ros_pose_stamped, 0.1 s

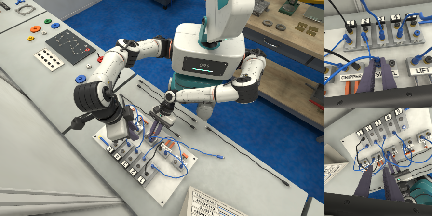R 551 -229 1215, -8 19 -98, -90 -43 -1, 26. L 462 -199 936, 57 -29 -77, -45 -89 0, 14. Base. Camera 737 -93 1767, -48 -9 -87, -19 98 0
right_pose: {position: {x: 0.5508, y: -0.2295, z: 1.2148}, orientation: {x: -0.842, y: 0.529, z: 0.087, w: 0.058}}
right_gripper: {position: 0.0264}
left_pose: {position: {x: 0.4619, y: -0.1987, z: 0.9357}, orientation: {x: 0.914, y: -0.218, z: 0.333, w: 0.080}}
left_gripper: {position: 0.0145}
base: {forward: 0.0000, left: 0.0000, turn_left: 0.000}

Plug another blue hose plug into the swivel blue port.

right_pose: {position: {x: 0.5506, y: -0.2296, z: 1.2147}, orientation: {x: -0.842, y: 0.529, z: 0.087, w: 0.058}}
left_pose: {position: {x: 0.4625, y: -0.1995, z: 0.9327}, orientation: {x: 0.914, y: -0.218, z: 0.332, w: 0.080}}
left_gripper: {position: 0.0000}
base: {forward: -0.0001, left: 0.0000, turn_left: 0.000}
